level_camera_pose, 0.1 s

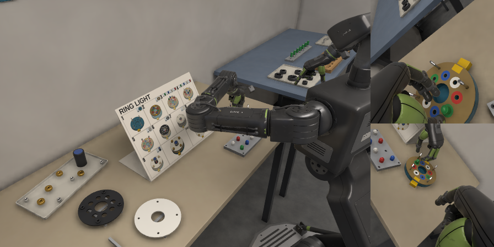R 555 575 1177, -1 100 -1, -98 -1 22, 72, tips 15 -12 123, 15 105 124, 7 44 75, -10 40 66, -21 39 60. L 229 695 1162, -4 100 1, -56 -1 -83, 27, tips 15 -26 125, 24 -68 125, 6 -68 126, -10 -41 65, -21 -39 60. Base. Camera 1614, -1 55 83, 100 2 0
R639644544499600499402499522072t500500500i500500500m500500500r500500500l500500500 L557674541496600501444499417027t500500500i500500500m500500500r500500500l500500500 B500500500

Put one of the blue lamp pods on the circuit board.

Rt501500500i500500501 L559672537497600501436499423027r500501501
